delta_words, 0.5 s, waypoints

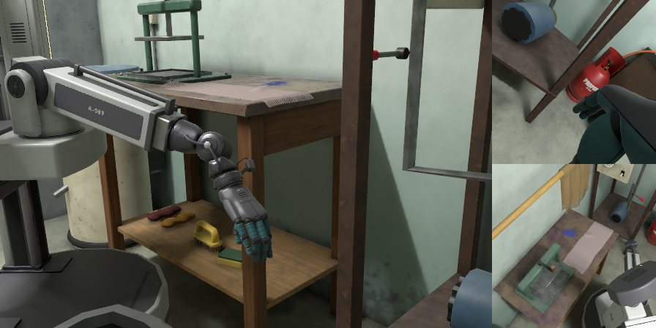R 1 461 954, 0 100 0, 60 0 -80, 83, tips 15 -2 122, 21 96 121, 4 96 123, -13 96 119, -28 95 102. Camera 978, -1 28 96, 100 3 0

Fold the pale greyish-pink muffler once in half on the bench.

R right 1 up 118 near 1 open 1t500500499i500501500r500500500l500500501
